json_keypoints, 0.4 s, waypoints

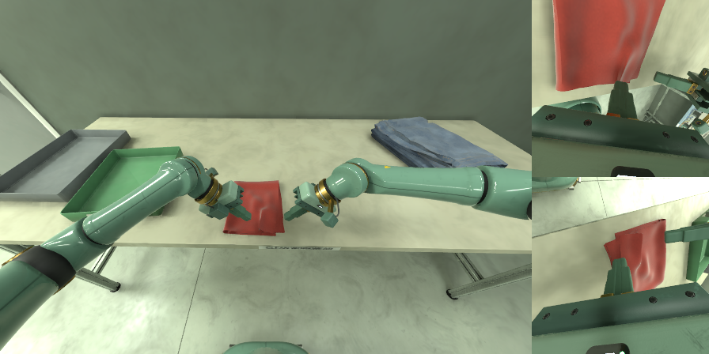R 456 -69 854, 0 63 -78, -1 78 63, 0. L 450 56 865, 1 -60 -80, 0 -80 60, 0. Base. Head 0 46. Camera 175 0 1307, 70 0 -72, 0 -100 0
{"right": {"points": [456.8, -144.2, 947.3, 456.4, -76.3, 847.8, 456.3, -60.8, 860.5]}, "left": {"points": [448.8, 128.2, 961.2, 449.6, 48.1, 871.3, 449.5, 64.1, 859.3]}, "base": [0.0, 0.0, 0.000], "head": [0.000, 0.798]}

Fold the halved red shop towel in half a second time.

{"right": {"points": [455.7, -140.3, 941.9, 454.6, -70.9, 843.4, 454.5, -55.6, 856.3]}, "left": {"points": [431.9, 112.6, 956.5, 432.8, 30.8, 868.2, 432.7, 46.5, 855.9]}, "base": [0.1, 0.0, 0.000], "head": [0.000, 0.799]}
